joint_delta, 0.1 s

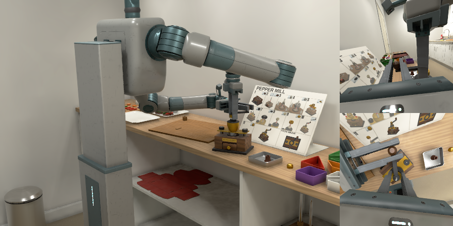R joints 69 32 -80 116 73 -96 108, 514 -118 167, 0 -1 -100, -45 -89 1, 33. L joints 35 15 -48 78 122 -50 94, 594 -144 198, -3 -100 1, -100 3 0, 22. Torso joints 880. Base. Camera -842 -1400 607, 59 78 -22, 79 -61 -3

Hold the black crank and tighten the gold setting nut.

R489502516504495495607485 L497502499502495503497487
